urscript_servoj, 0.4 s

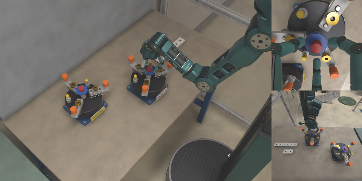R joints 0 16 107 -25 -90 -147, 499 -42 172, 0 0 -100, -76 65 0, 54, tips 0 -36 153, 30 17 152, -30 18 153. Torso joints 796. Camera 120 824 1221, 28 -53 -80, -88 -48 1
servoj([-0.0072, 0.2709, 1.8674, -0.4279, -1.5698, -2.5572])
rq_move(162)
set_thumb([0.000, -0.036, 0.153])
set_index([0.030, 0.017, 0.152])
set_middle([-0.030, 0.018, 0.153])
set_torso([0.796])

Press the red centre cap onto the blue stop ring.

servoj([-0.0027, 0.3278, 1.9471, -0.4289, -1.6933, -2.6173])
rq_move(73)
set_thumb([0.000, -0.063, 0.153])
set_index([0.054, 0.031, 0.153])
set_middle([-0.054, 0.031, 0.153])
